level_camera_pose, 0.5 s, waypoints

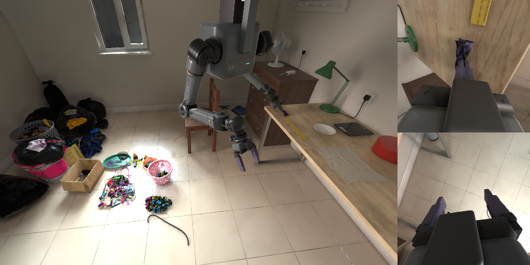R 246 624 577, 34 82 -46, -80 0 -59, 94. L 756 771 1370, 66 75 -1, -75 66 1, 2. Base. Camera 1607, 0 60 80, 100 0 0
R562656394534582454420500441094 L689693593566575499425566501002 B500500500

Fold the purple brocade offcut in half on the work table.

L682697593550586499414550501004
